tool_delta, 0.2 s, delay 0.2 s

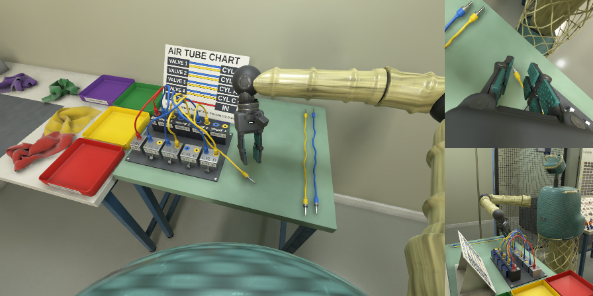R 90 516 412, 9 87 -49, -98 0 -17, 31. Camera 1449, 0 76 65, 100 0 0

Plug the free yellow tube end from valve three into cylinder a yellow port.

R489506534516513476500
